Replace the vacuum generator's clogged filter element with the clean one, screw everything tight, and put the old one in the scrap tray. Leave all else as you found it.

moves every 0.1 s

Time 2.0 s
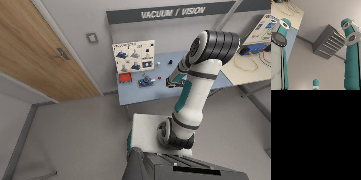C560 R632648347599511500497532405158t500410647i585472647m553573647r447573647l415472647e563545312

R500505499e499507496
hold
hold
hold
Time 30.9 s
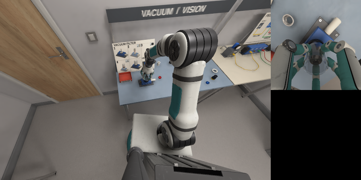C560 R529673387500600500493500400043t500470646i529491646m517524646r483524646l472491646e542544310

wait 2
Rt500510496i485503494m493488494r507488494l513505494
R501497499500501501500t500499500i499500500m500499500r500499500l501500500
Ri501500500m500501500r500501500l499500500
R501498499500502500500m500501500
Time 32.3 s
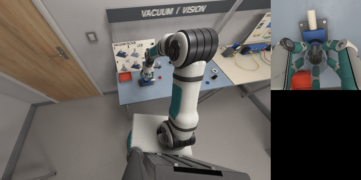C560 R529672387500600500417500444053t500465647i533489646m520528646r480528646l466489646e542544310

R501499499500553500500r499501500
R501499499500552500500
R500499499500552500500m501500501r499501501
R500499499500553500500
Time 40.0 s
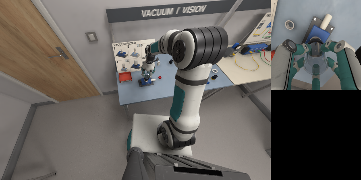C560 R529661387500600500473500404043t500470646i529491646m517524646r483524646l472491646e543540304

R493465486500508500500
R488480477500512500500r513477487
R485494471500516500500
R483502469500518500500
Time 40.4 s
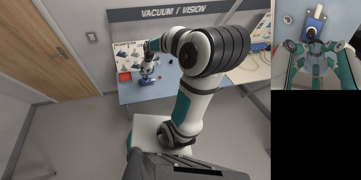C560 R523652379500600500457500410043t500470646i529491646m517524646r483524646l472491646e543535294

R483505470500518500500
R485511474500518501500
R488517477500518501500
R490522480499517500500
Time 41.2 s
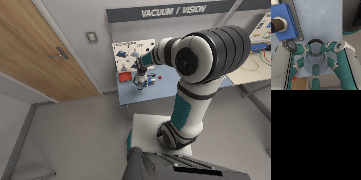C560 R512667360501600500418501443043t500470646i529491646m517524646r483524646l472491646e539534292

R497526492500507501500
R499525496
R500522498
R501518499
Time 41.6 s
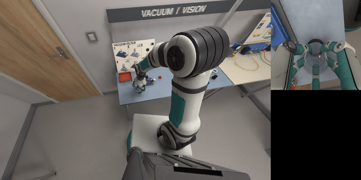C560 R511678359500600499415500448043t500470646i529491646m517524646r483524646l472491646e536538298

R501514499
R501509499i473504486l524509486
R501506499
hold
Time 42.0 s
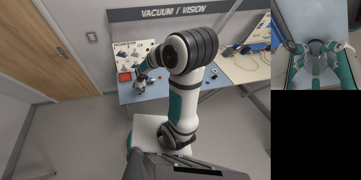C560 R511684359500600500415500448043t500470646i529491646m517524646r483524646l472491646e534540302

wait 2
Rt500510496i485502494m492488494r507488495l513505494
Rt500499500i499500500m500499500r500499500l501500500
Ri501500500m500501500r500501500l499500500
R501500499m500501500r500501500
Rt500500499m500500499r500500499
Rt500499500i500499500m501500500r499500500l499500500
Rt500496500i503498500m502503500r497503500l497499500
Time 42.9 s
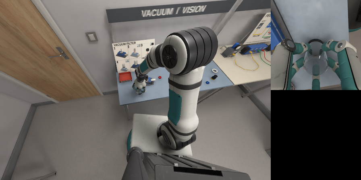C560 R511684359500600500415500448048t500467646i531490646m519526646r481526646l469490646e534540302

Rt500496500i504498500m503503500r497503500l496499500
Rt500498500m502502500
Ri501500500m502502500r499502500l499500500
R501495499l499500500
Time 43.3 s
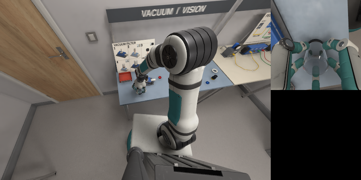C560 R511684358500600500415500448055t500464646i535489646m521528647r479529646l466489646e534540302

R501488499
R501478499t500499500
R501468499
R502466500500503500500
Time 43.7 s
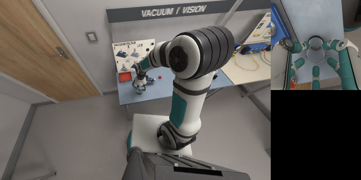C560 R511673358500600500414500448056t500464646i534489646m522529647r479529646l466489646e537536295

R503470502500509500500
R504480505500514500500
R504489506500516500500
R504496506500518500500
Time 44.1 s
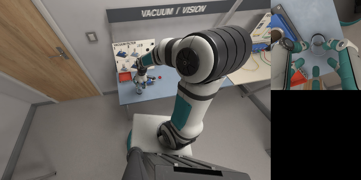C560 R513666361500600500405500467056t500463646i534489646m522529647r479529646l466489646e539534291

R505497506500518500500
R505497506500518500500
R505497506500519500500
R505497506500519500500
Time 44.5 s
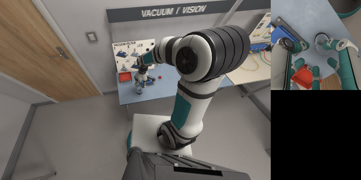C560 R515665364500600500400500495056t500463646i534489646m522529647r479529646l466489646e540534292

R505497506500518500500
R505497505500518500500
R505497505500518500500
R505496506500518500500
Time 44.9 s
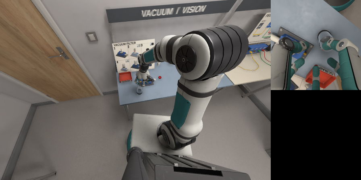C560 R516664367500600500403500522056t500463646i534489646m522529647r479529646l466489646e540535293

R505496506500518500500
R505496506500518500500
R505497506500518500500
R505497506500518500500
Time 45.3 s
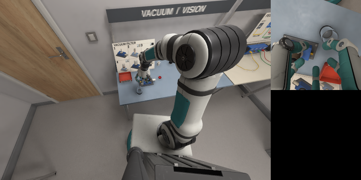C560 R518663370500600499412500548056t500463646i534489646m522529647r479529646l466489646e540535295

R505497506501519500500
R505497505501519500500
R505497505500518500500
R505498506500518500500
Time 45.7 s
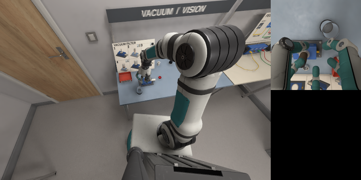C560 R520662373500600500429500571056t500463646i534489646m522529647r479529646l466489646e541536296

R505499507500518500500
R505499506500518500500
R506500506500518500500
R506500506500518500500
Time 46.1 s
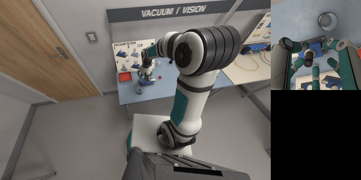C560 R522662376500600500451500587056t500463646i534489646m522529647r479529646l466489646e541537298

R505500506500518500500
R505500506500518500500
R505500506501519500500
R505500506501519500500
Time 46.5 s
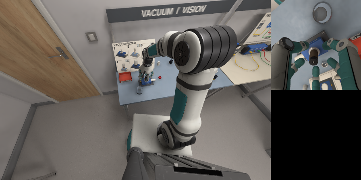C560 R524663379500600500477500597056t500463646i534489646m522529647r479529646l466489646e541538300

R505500506500518500500
R506500506500518500500
R506500506500518500500
R505499506500518500500
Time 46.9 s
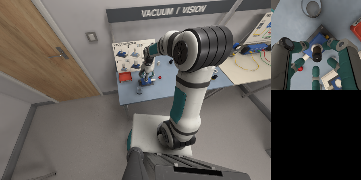C560 R526663382500600499505501600056t500463646i534489646m522529647r479529646l466489646e542539302

R505499506500518500500
R505500506501518500500
R505500506501518500500
R505500506500517500500
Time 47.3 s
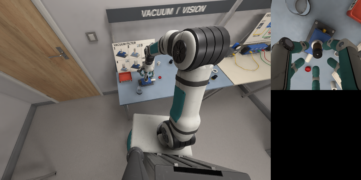C560 R527663385500600500531500595056t500463646i534489646m522529647r479529646l466489646e542540304

R505500505500516500500
R504505504500513500500
R503513502500509500500
R502518501500505500500
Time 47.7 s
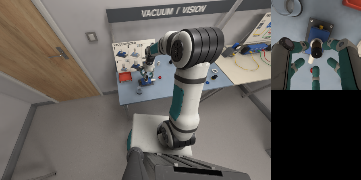C560 R529668387500600499547501588056t500463646i534489646m522529647r479529646l466489646e542542308

R501516500
R501511499
hold
hold
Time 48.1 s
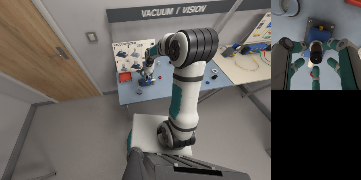C560 R529672387500600499548500588056t500463646i534489646m522529647r479529646l466489646e542544310

hold
Rt500503500i497501500m498497500r502497500l502501500
Rt500504500i496501500m497496500r503496500l504501500
Rt500504500i496501500m497496500
Rt500504500i496501500m497496500r503496500l504501500
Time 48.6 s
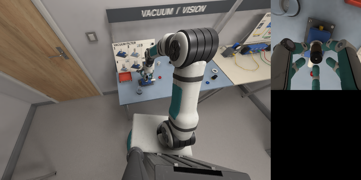C560 R529672387500600499548500588049t500467646i531490646m519526647r481526646l468490646e542544310

Rt500504500i496501500m497496500r503496500l504501500
Rt500504500i496501500m497496500r503496500
Rt500504500i496501500m497496500r503496500l504501500
Rt500504500i496502500m497496500r503496500l504501500
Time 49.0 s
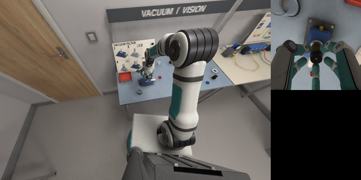C560 R529672387500600499548500588039t500472646i527491646m516522647r484522647l472491646e542544310

Rt500504500i496502500m497496500r503496500l504501500
Rt500504500i495502500m497496500r503496500l504502500
Rt500504500i495501500m496496500r503496500l504502500
Rt500504500i495501500m496496500r503496500l504502500
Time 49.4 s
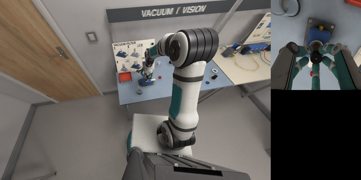C560 R529672387500600499548500588028t500477646i522493647m513517647r487517647l477493646e542544310

Rt500504500i495501500m498497500r503496500l504501500
Rt500504500i495502500m500500499r500499500l504501500
Rt500504500i499500500m500500499l504501500
Rt500499500l504501500
Rt500501499i496501498m498497498r502497498l501500499
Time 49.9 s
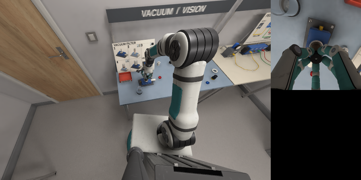C560 R529672387500600499548500588025t500480647i519494647m513517647r488517647l481494647e542544310

Rt500506497i489504495m493491495r507490495l508502496
Rt500511495i483505491m490486492r510486491l513504492
hold
R501499498500498500500i485505492l513504493
R501499498500494500500
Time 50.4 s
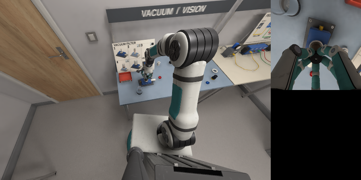C560 R529672387500600499546500589021t500482646i518494647m511516647r489515647l482494646e542544310

R501499498500487500500t500510495i484506491m491487491r510486491l514505492
R501499498500479500500t500511494i482506490m490485490r512485490l515505491
R501499498500469500500t500513493i480505488m490483489r514484488l517506490
R501499498500457500500m491482489r516485488l517508490
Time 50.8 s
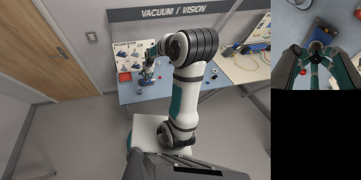C560 R529672387500600500510500599021t500482646i518498646m508517646r486512646l484492645e542543310

R501499499500449500500i479501488m493481489r518486488l515510490
R501499499500447500500i479499488r519487488l514512490
R501499499500447500500
R501499499500447500500
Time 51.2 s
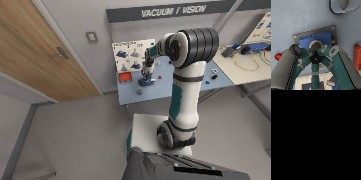C560 R529672387500600500437500577021t500482646i517495646m512515646r489514647l483495645e542543310

R501499499500447500500
R500499498500448500500i479504488m489483489r515485488l516506491
R500499498500448500500
R500499498500447500500
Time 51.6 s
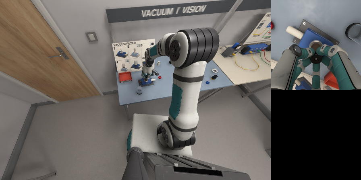C560 R529672387500600500401500510021t500482646i517493646m513514646r490515647l482496646e542543310

R501499498500447500500i480506488m487484489r513484488l517505490
R501499498500447500500
R501499498500448500500
R501499498500448500500
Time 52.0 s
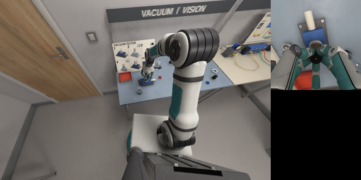C560 R529672387500600500422500437021t500482646i517493647m512515646r490515647l482495646e542543310

R501499498500447500500i480507488m488484489r513484488l517504491
R501499498500447500500
R501499498500448500500
R501499498500463500500
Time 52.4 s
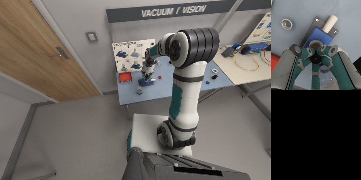C560 R529672387500600500487500401021t500482646i517494647m511515646r489514646l483494646e542543310

R501499498500484500500
hold
hold
Rt500509495i487505493m492489493r509490493l511503494
R501499498500502500500t500502499i497501499m498497499r502497499l503501499
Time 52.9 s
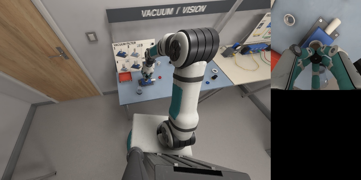C560 R529672387500600500494500400021t500481646i517494647m511515646r489514647l482494646e542543310

Rt500499500i501500500m500501500r500501500l499500500
R501499499500502500500m500501500r500501500
R501499499500504500500t500500499i500500499m500501499r500501499
R501499499500507500500t500500499i500500499m500501499r500501499l499500499
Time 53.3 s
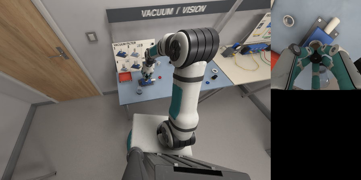C560 R529671387500600500490500401025t500479646i519493647m512517647r488516647l481494646e542543310

R501499499500516500500t500497499i503499499m502503499r498503499l497499499
R501499499500528500500t500496500i504499500m502503500l496498500
R501499499500540500500r498502500
R501499499500548500500t500499501r498502501l499499501
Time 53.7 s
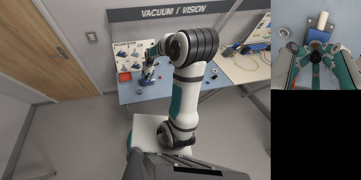C560 R529672387500600500445500416031t500476646i522491647m514519646r486518646l477492646e542543310

R501499499500552500500i501501500
R500499499500553500500r500501500
R500499499500553500500
R501499499501553500500
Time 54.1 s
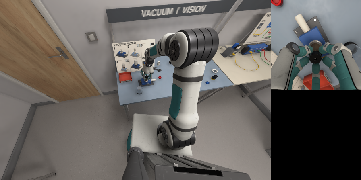C560 R529672387500600500402500480032t500476647i523492647m514519646r486519646l477492647e542543310

R501499499501553500500l499500500
R501498499500552500500
R501498499500552500500
R501499499500553500500
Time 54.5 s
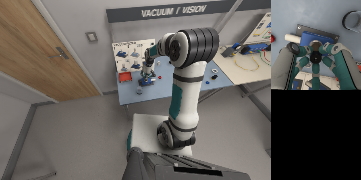C560 R529671387501600500417500555032t500476647i523493647m514519646r486519646l477492647e542543310

R501499499500553500500
R501499499500553500500
R501499499500553500500
R501499499500553500500
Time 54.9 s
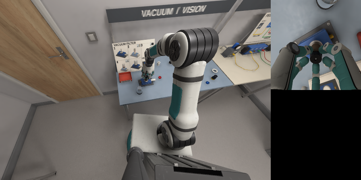C560 R529671387501600499481501598032t500476647i523493647m514519646r486519646l476492647e542543310

R501499499501553500500
R501499499501552500500
R501499499500552501500
R501499499500553501500
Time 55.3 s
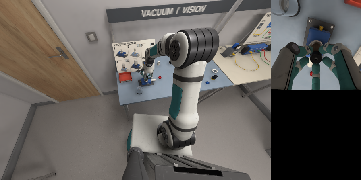C560 R529671387500600500556500583032t500476647i523493647m514519646r486519646l476492647e542543310

R501499499500553500500
R501499499500553500500
R500499499500553500500
R501499499500553500500
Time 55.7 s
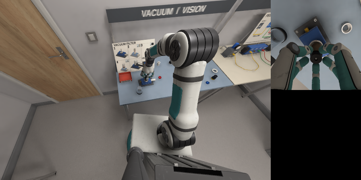C560 R529671387500600499598500518032t500476647i523493647m514519646r486519646l476492647e542543310

R501498499500552500500
R501498499500552500500
R501499498501553500500
R501499499501553499500
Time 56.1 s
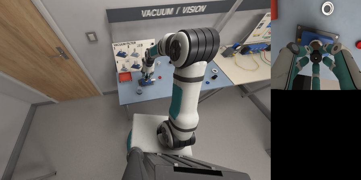C560 R529671387500600500582500443032t500476647i523493647m514519646r486519646l476492647e542543310

R501499499500553500500
R500499499500549500500
R501499499500531500500
R501499499500511500500
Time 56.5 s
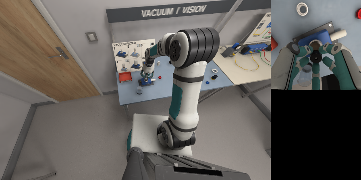C560 R529671387500600500538500408032t500476647i523493647m514519646r486519646l476492647e542543310

hold
hold
Rt500504500i497501500m498498500r501498500l503501500
R501499499500499500500t500505500i495502500m497497500r502497500l505502500
R501499499500498500500t500505500m497496500r502497500
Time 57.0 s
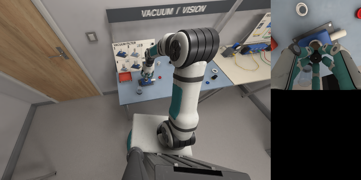C560 R529671387500600500539500408027t500480647i520494647m512518646r487518646l479493647e542543310

R501499499500498500500t500505500i495502500m497496500r503497500l505502500
R501499498500497500500t500500499i495502500m497496501r503496501l505502500
R500499498500494500500i499500499m500500499r503496500l501500499
R500499498500484500500t500506498i494501497m497495497r502497498l506502497
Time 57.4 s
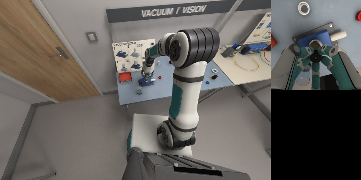C560 R529671387500600500546500411024t500479647i520494648m511516647r489515648l481493647e542543310

R501500499500472500500t500512495i487504492m493490493r506492493l512504493
R501500499500460501500t500516493i480506489m489485490r509488490l517506490
R501499499500452501500t500515492i480506488m490484489r510487490l518506489
R501499498500448500500i481505489l517505490
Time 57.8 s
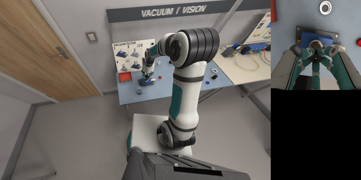C560 R529671387500600500589500455021t500482647i518495646m510516646r489515646l482495646e542543310

R501498498500447500500
R501498499500447500500
R501498499500447500500
R501498499500447500500
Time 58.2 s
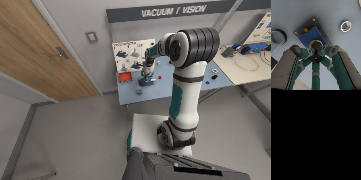C560 R529671387500600500595500532021t500482647i518495646m510516646r489515646l482495646e542543310

R501498499500447500500
R501498499500447500500
R501498499500447500500
R501498499500447500500m492483490r510487491l517503491
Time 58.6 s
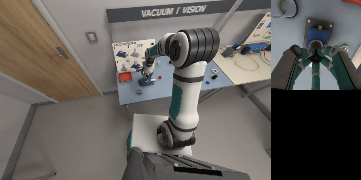C560 R529671387500600500544500590021t500482647i518495646m510516646r489515646l482495646e542543310

R501498499500447500500
R500498499500447500500
R500498499500448500500
R500498499500448500500
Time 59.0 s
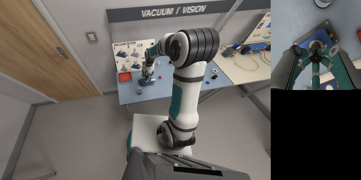C560 R529671387500600500467500595021t500482647i518495646m510516646r489515646l482495646e542543310

R501498499500447500500
R501498498500447500500
R500498498500447500500
R500498498500447500500
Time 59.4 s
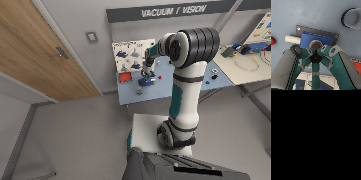C560 R529671387500600500410500543021t500482647i518495646m510516646r489515646l482495646e542543309

R501498498500447500500
R501498498500447500500
R501498498500447500500
R501498498500447500500
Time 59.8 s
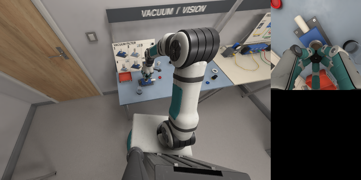C560 R529671387501600500406501466021t500482647i518495646m510516646r489515646l482495646e542543309

R500498498500447500500
R500498498500447500500
R501498498500447501500
R501498498499447501500
